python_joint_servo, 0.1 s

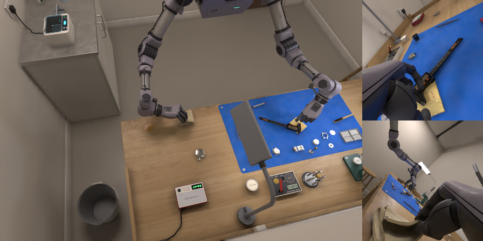R joints 11 37 77 116 -80 -95, 481 -303 60, 29 62 -73, 13 73 67, 0, tips 14 37 125, 21 50 125, 5 50 126, -11 47 122, -28 48 109. L joints 37 17 63 48 -83 -61, 615 331 40, 1 -2 -100, -58 82 -2, 23, tips 15 -20 108, 23 -72 109, 5 -44 74, -11 -40 66, -27 -38 59. Torso joints 520. Base. Camera 1087 -490 1178, -46 13 -88, 23 97 2
right.servo_j([0.195, 0.652, 1.340, 2.021, -1.394, -1.658])
right.gripper.move(0.000)
right.move_thumb(0.014, 0.037, 0.125)
right.move_index(0.021, 0.050, 0.125)
right.move_middle(0.005, 0.050, 0.126)
right.move_ring(-0.011, 0.047, 0.122)
right.move_little(-0.028, 0.048, 0.109)
left.servo_j([0.643, 0.303, 1.107, 0.831, -1.446, -1.072])
left.gripper.move(0.023)
left.move_thumb(0.015, -0.020, 0.108)
left.move_index(0.023, -0.072, 0.109)
left.move_middle(0.005, -0.044, 0.074)
left.move_ring(-0.011, -0.040, 0.066)
left.move_little(-0.027, -0.038, 0.059)
torso.move(0.520)
base.move(0.000, 0.000, 0.000)

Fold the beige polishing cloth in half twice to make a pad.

right.servo_j([0.176, 0.657, 1.359, 2.028, -1.374, -1.656])
right.move_thumb(0.018, 0.064, 0.115)
right.move_index(0.020, 0.036, 0.119)
right.move_middle(0.005, 0.041, 0.122)
right.move_ring(-0.011, 0.048, 0.122)
right.move_little(-0.028, 0.049, 0.109)
left.servo_j([0.641, 0.303, 1.110, 0.831, -1.446, -1.071])
left.gripper.move(0.022)
left.move_middle(0.005, -0.043, 0.073)
left.move_little(-0.027, -0.038, 0.058)
